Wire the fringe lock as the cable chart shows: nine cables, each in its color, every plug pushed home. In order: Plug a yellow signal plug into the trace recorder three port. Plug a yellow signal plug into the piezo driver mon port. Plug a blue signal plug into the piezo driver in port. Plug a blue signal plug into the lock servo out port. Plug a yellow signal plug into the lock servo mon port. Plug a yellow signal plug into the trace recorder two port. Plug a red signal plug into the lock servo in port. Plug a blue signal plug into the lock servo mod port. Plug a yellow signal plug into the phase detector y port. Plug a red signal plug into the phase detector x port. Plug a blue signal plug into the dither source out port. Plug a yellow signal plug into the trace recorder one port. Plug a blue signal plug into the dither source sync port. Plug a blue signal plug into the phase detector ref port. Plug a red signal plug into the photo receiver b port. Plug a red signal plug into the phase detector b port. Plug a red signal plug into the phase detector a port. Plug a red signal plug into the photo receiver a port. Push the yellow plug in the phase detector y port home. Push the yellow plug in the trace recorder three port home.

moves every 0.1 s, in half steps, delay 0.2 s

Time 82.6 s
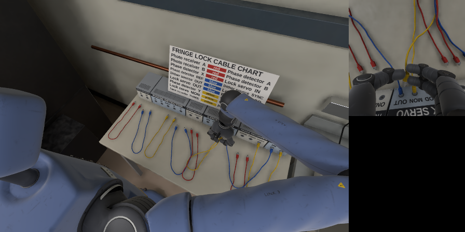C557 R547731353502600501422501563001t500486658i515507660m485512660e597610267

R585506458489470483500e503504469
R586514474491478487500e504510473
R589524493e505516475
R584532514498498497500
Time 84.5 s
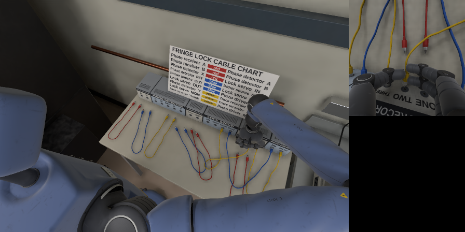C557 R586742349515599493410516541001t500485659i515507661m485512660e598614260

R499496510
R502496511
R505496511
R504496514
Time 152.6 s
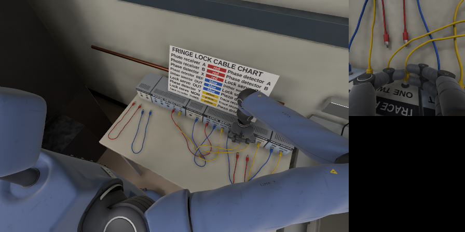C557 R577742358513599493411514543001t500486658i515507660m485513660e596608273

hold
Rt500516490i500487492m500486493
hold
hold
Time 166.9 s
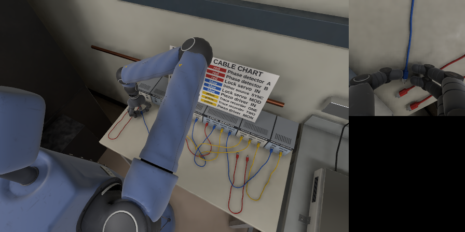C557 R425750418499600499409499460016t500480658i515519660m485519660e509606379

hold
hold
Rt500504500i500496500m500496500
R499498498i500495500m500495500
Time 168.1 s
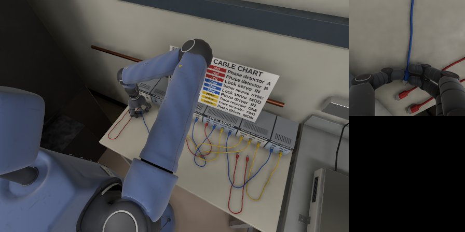C557 R425751418499600499409499460006t500484658i515512660m485514660e509608379

hold
Rm500487494
Rt500514492
R499500498
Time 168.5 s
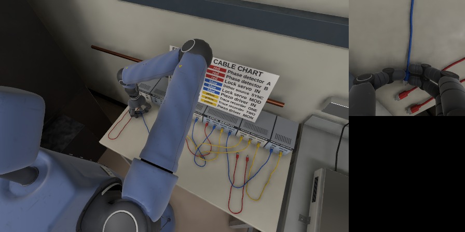C557 R425751418499600499409499460004t500486657i515512659m485513659e509608379

hold
hold
R499494498
R499488498
R501476497501506497500
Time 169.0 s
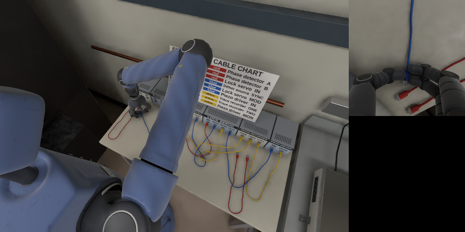C557 R425751418499600499409499460004t500486657i515512659m485513660e510608379

R504462495501514497500
R511448491501522494500t500514492i500488494m500486493
R520438487500528493500e508460487
R528440484499530491500e512458485
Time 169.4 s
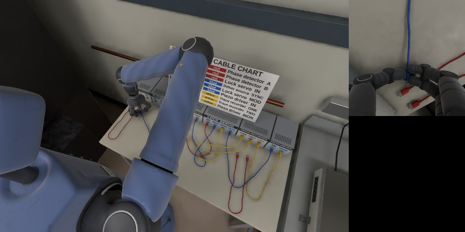C557 R426747417500600500407500464003t500486658i515511659m485513660e511605378

R534448482499532491500e510468486
R531464482498534489500
R528476484498536489500
R532486483499534491500t500515490i500488493m500486492
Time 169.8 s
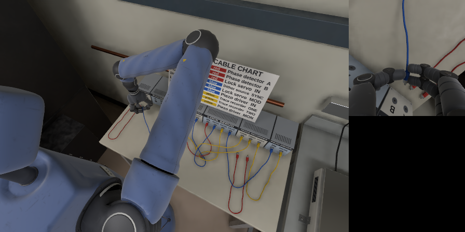C557 R432735414506600500401505486003t500486658i515511660m485513660e513597375

R535492481501534490500
R539496479499534488500e513496494
R540502481498534489500e497480495
R539504486499534491500e491472494
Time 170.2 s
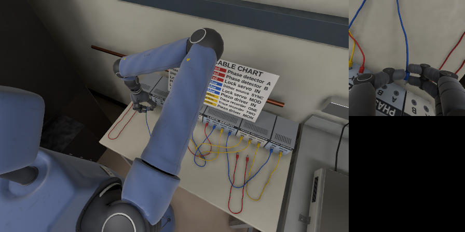C557 R440731410512599497401512512003t500486658i515510660m485513660e516595373

R539506491499532491500e499486496
R557514503500520493500e523506492
R575526515501508497500e543518486
R568534527500502500500e537524490
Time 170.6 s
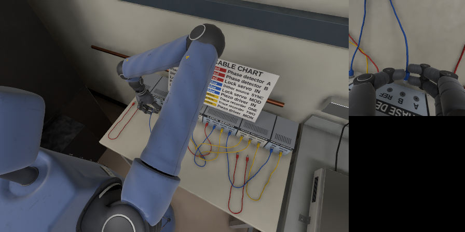C557 R449732407517598493409518536003t500486658i515510660m485513660e516591371

R552536530
R528528527
R514518517
R506508508
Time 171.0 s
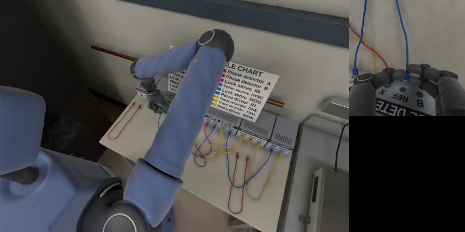C557 R464739412517598492410519540003t500486658i515510659m485513660e523595370

hold
hold
hold
R498496501
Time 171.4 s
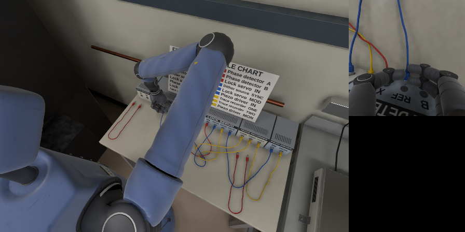C557 R466742415518598492410519540003t500486658i515510659m485513660e524597370

R499496506502500499500
R502494511503500498500
R504494509
R504496509
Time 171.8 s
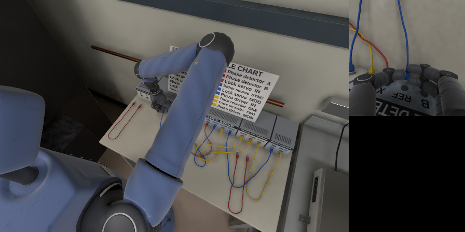C557 R467742415518598492410519540003t500486658i515510659m485513660e524597370

R505498511
R504496514
R505494518
R507496522
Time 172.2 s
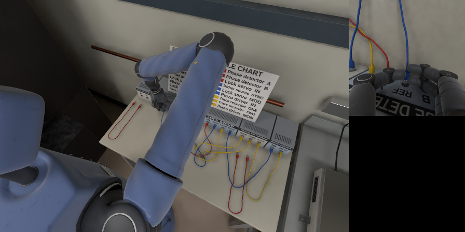C557 R468742418518598493410520540003t500486659i515510659m485513660e524597370

R505496518
hold
hold
R500496507t500515491i500489494m500487493
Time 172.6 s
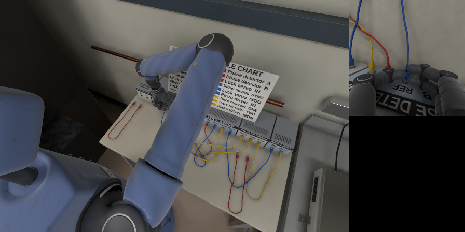C557 R469742419518598493410520540003t500486659i515510659m485512660e524598370

R497494502t500507495i500497497m500494496
R496494501t500498499i500505500m500503499
R496490501t500495500i500508501m500506500
R493478500t500494500i500509501m500507500
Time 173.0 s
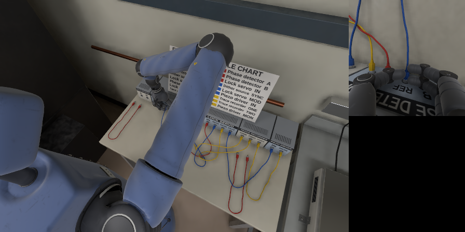C557 R469742419519598493411520540003t500485659i515510659m485512660e524598370

R490468492i500506501m500506500
R496458472t500498500i500502500m500504500
R507458452m500501500e530470473
R537470439502502506500m500499500e568476450
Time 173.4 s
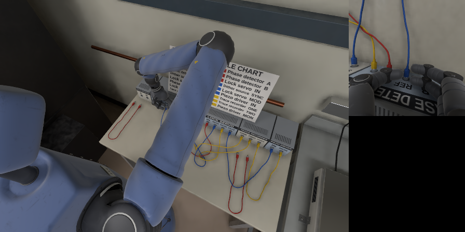C557 R468738419519598494410520540016t500480659i515519660m485519660e524595369

R565484439504502514500e603482424
R583496447505500518500e617488409
R588500456506500520500m500499500e618496399
R588500463508502519500e621514393
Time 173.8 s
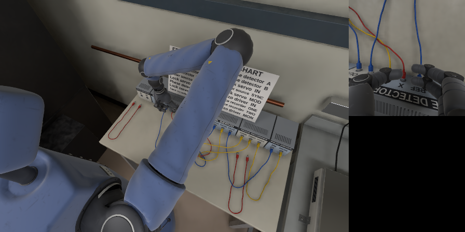C557 R476732408514599496410515541017t500479659i515519660m485519660e538589358

R588500463508502519500e618524385
R587500461508500519500e611524378
R587502461508500519500e600528376
R578502462507500517500e586528380
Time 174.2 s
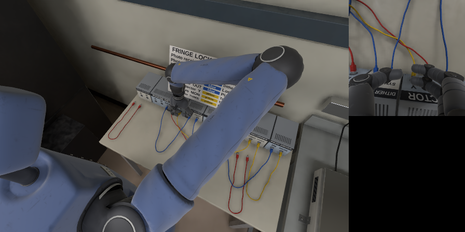C557 R495733399500600501409499542016t500479659i515519660m485519660e562590335

R558502471504502514500e560526410
R534500482504502509500e537518439
R513498494e517510472
hold
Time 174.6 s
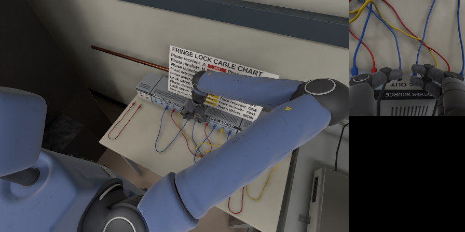C557 R512733392487599507410485542016t500479659i515519660m485519660e580595312

hold
hold
R498516501e510534501
R498534504e513560506
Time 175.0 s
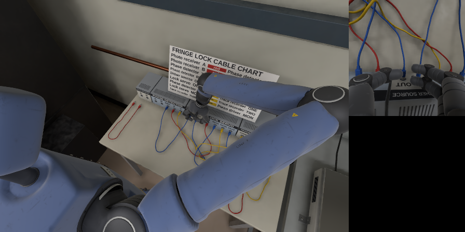C557 R513734391485599508411483542016t500479659i515519660m485519660e582595308

R501538504e510558508
R502528506e504534507
R503518505
R501508504
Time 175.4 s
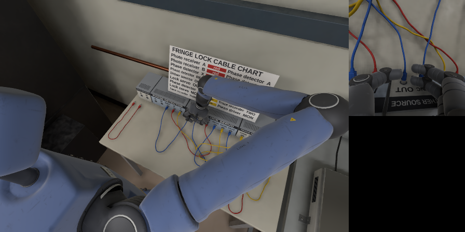C557 R514739392485599507411483542016t500479659i515519660m485519660e584604309

R498502501
hold
Rt500504500i500496500m500496500
Rt500505500i500495500m500495500
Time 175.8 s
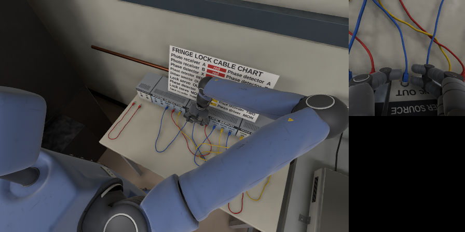C557 R515742393485599508411483542016t500479659i515519660m485519660e584606310

Ri500495500
Rt500499500i500495500m500495500
R497498499i500495500m500495500
Ri500495500m500501500
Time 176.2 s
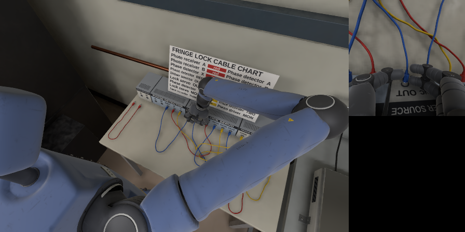C557 R515743393485599508411483542009t500483659i515515660m485515660e584606310

Ri500495500m500501500
Rt500504498i500498498m500497498
Rt500508496i500496497m500492497
Rt500506498i500498498m500494498
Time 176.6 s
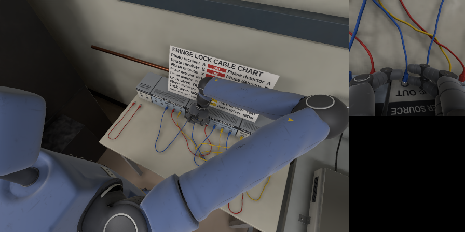C557 R515743393485599508411483542007t500481659i515509660m485514660e584606310

Rt500503499i500500499m500496499
Ri500499500
hold
hold
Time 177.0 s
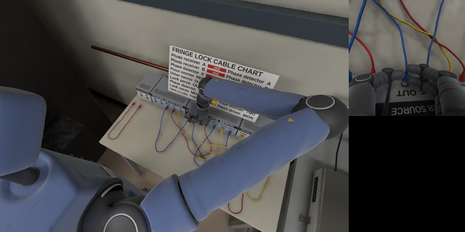C557 R515743393485599508411483542004t500484658i515509659m485512660e584606310

hold
Rt500504499i500498499m500495498
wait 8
R497496499
R497494499
R498494504
R500496507
R502496511
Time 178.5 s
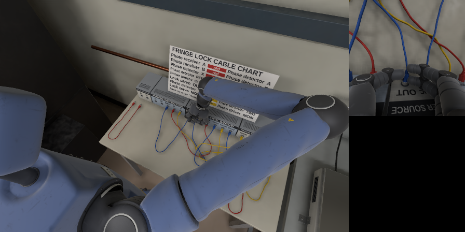C557 R515742393485599508411483542004t500484659i515509660m485512661e584606310

R504496514
R504496514500500500500
Rt500505498i500497499m500494498
R506498513
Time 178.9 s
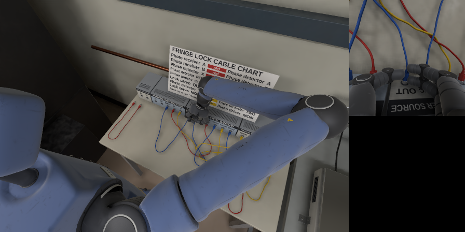C557 R515742393485599507411483542003t500484659i515509660m485512660e584606310

Rt500506497i500496498m500494497
R504496514
R502496511t500505497i500497498
R499494506t500501498i500502499m500499498
R498494501t500497500i500508500m500505500
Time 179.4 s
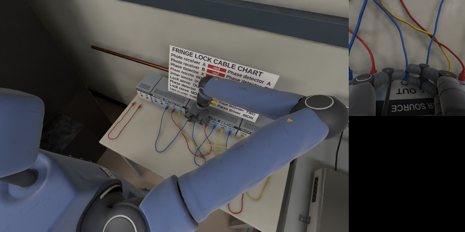C557 R515742393485599507411483542003t500484659i515509660m485512660e583606310

Rt500496500i500510500m500507499
R497488499t500495501i500510501m500507500
R496476493t500497500i500505500m500504500
R501462483t500499500i500501500
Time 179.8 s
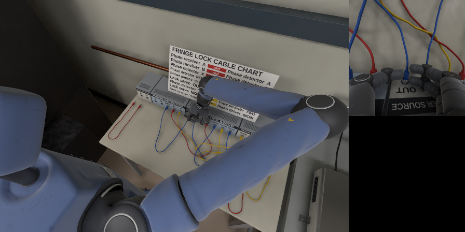C557 R515742394485599507411483542012t500482658i515516660m485516660e584606310

R506454469e512476461
R525460452499498498500e518476445
R552476437498496497500e527484425
R574488431497496495500m500499500e532504414
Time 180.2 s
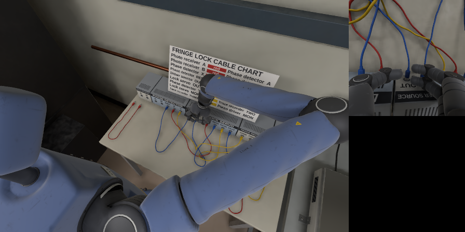C557 R517734389485599508411483542016t500480658i515519660m485519660e585602305

R583494433497496495500e538532405
R585496436497494495500e533534408
R588498434496494493500e525518411
R588496434497496492500e517508414
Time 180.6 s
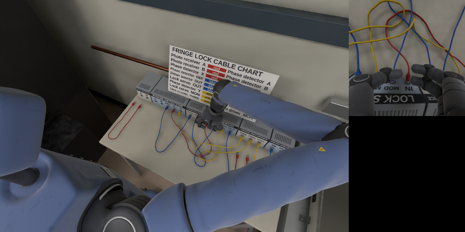C557 R533732374488599506409486539016t500480658i515519660m485518660e592602286

R584496432497496492500e514508413
R584496432496494493500e513510415
R583500433496494493500e510514418
R585500436497496492500e507516421
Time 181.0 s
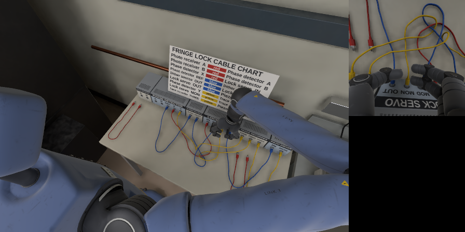C557 R552732360492600504407491535016t500480658i515519660m485518660e596605266

R588500437497496492500e504516423
R581498438496494493500e501514430
R574496441496496493500
R560498450497496492500
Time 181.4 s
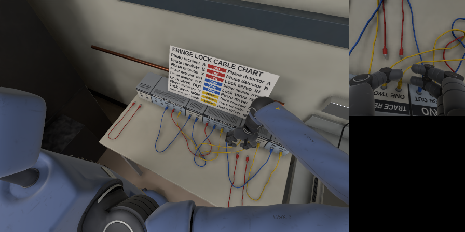C557 R572732346495600502405495532016t500480658i515519660m485518660e598608247

R545500463
R528500477
hold
R501496497
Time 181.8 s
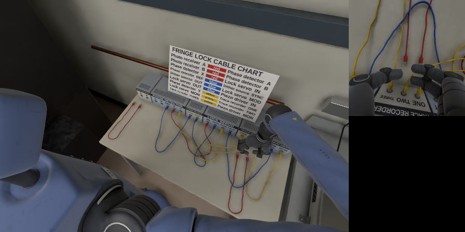C557 R584733336498600501404498529016t500480658i515519660m485518660e597612235

hold
hold
hold
hold
R497496499
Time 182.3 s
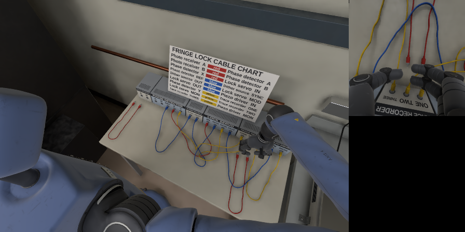C557 R585733335499600501404499530016t500480658i515519660m485518660e597612233

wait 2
R489518491500498500500
R483542482500496500500e504536485
R484550479
R487546484
R492544491e503528498
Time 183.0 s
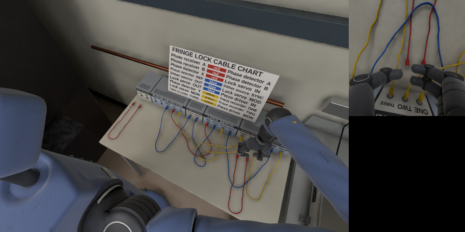C557 R583737333499600500404499528016t500480658i515519660m485518660e598615232

R495540496e503538498
R496530498
R496522498
R497510499
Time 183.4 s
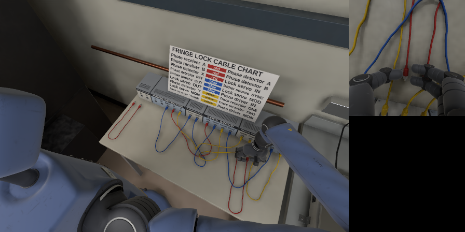C557 R582748331499600500404499528016t500480658i515519660m485518660e599622233

R496508498m500502501
R496504498500500500500t500505500i500495500m500496500
Rm500495500
R496500498
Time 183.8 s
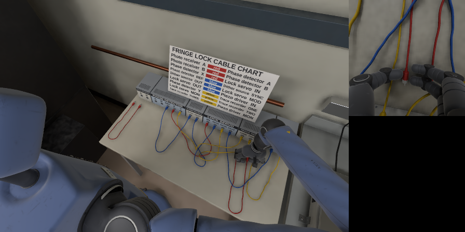C557 R582751331499600501404498528015t500480658i515519660m485518660e599623233

Rt500499500i500495500m500500501
Rm500501500
Ri500495500
Rt500503499i500499499m500497499
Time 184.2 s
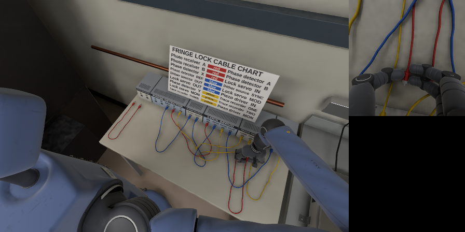C557 R582751331499600501404499528008t500483658i515514660m485514660e599624233

Rt500509496i500495497m500492497
Rt500515492i500490494m500487494
Rt500515492i500489494m500487494
hold
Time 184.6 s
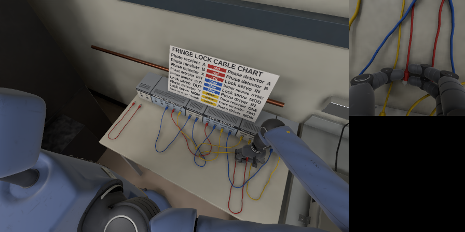C557 R582751331499600501404498528007t500483658i515511659m485513659e599624233

Rt500514493i500488494
hold
R496496498m500487493
R496492498
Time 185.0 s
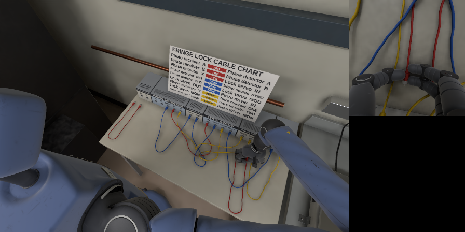C557 R582751331498600501404498528004t500485657i515511659m485513659e599624233

R496482498
R497468499t500511494i500490494m500489494
R496446501t500510495i500491495m500490495
R496424501
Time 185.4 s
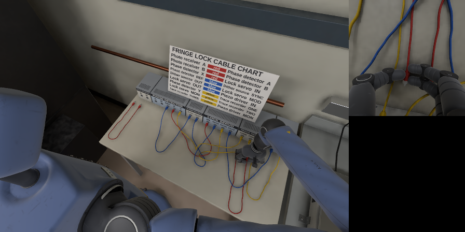C557 R582750331498600501404498528004t500485657i515511660m485513660e599623232

R498406504t500511495i500490495m500489495e496476486
R502396506t500512493i500489494m500488494e495468489
R499390510502500499500t500514492i500488493m500486493e494472484
R495392511506504498500t500515491i500487492m500486492e493482476
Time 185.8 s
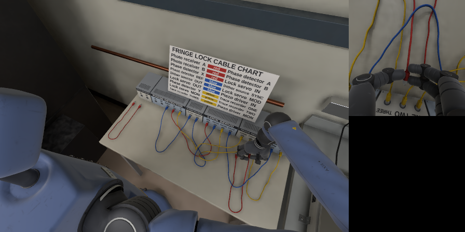C557 R582735331499600501404498528004t500485657i515511660m485513660e598620228

R492398510508506497500e493480476
R493408512507504496500e494478484
R493416512505504497500e494474492
R493418514506504498500e492462491
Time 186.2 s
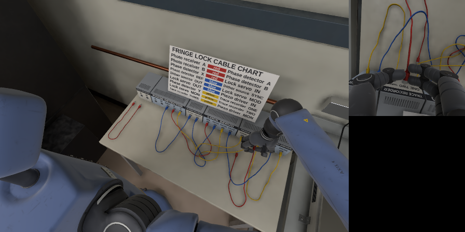C557 R582713333500600506405498530004t500486657i515511660m485513660e596615223

R496416515506504498500e489450491
R494414513505504497500t500513493i500488494m500487493e488450493
R495410511505504497500t500510495i500491495m500489495e487452492
R497408509505502497500i500490495e484448491
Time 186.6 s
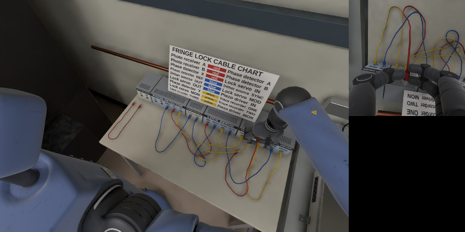C557 R581696336502599511405499533004t500486657i515511660m485513660e594606221

R497402514506504498500e481440493
R497398517506504498500t500511494m500489494e478436496
R496392519505504497500e477434498
R493392519505506497500e476434499
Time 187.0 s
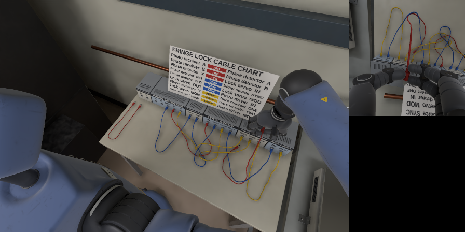C557 R581676339505599515406499535004t500485658i515511660m485513661e591594220

R494390516505506497500e472432497
R494388513505504497500e469434494
R496388515506504498500e467436498
R495396518506504498500e468440502
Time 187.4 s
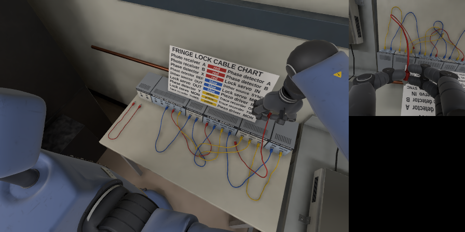C557 R581653343508598519408499539004t500486658i515511660m485513661e585578220

R494414516503504498500e473450503
R495432511503502498500e481464503
R499460506e490484499
R498484501
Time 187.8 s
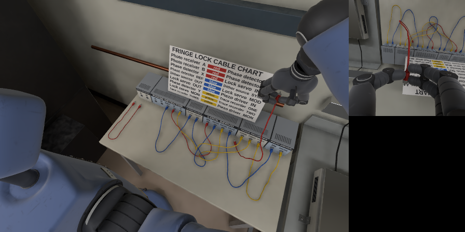C557 R580631347510597523409499542004t500486658i515511660m485513661e577563220

hold
hold
hold
R494496499
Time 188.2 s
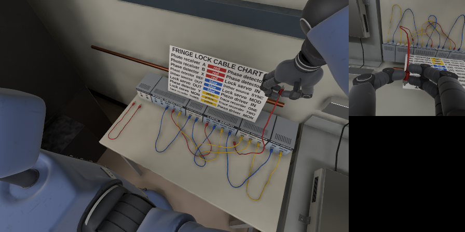C557 R581627348510597524409499542004t500486658i515511660m485513661e576561221

R494496499
R494496499
R494498499
hold
